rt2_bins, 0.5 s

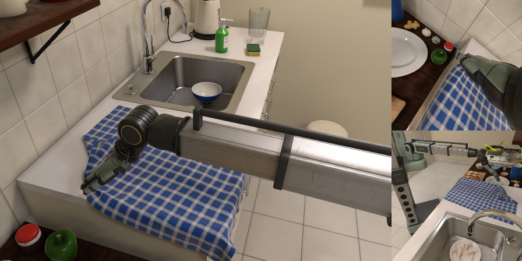R 609 -587 961, -12 13 -98, 70 -69 -18, 30, tips 56 104 74, 27 143 96, 4 154 102, -18 145 97. Camera 680 -18 1564, -36 -72 -60, -89 45 0

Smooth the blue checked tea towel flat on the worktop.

0 128 75 130 130 131 144 176 128 128 128 128 128 128 128 128 128 128 128 128
